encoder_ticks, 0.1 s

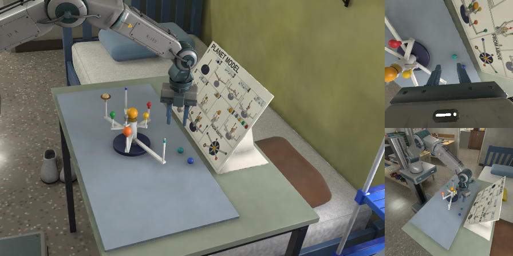R joints 14 56 15 69 -15 57 -66, 698 -62 127, -1 0 -100, 94 -35 -1, 39. Torso joints 583. Base. Camera 327 -1138 865, 31 77 -56, 95 -31 9
2204,2688,2221,2835,1876,2700,1292,39,583,0,0,2048

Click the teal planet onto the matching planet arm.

2207,2757,2217,2778,1866,2681,1269,39,583,0,0,2048
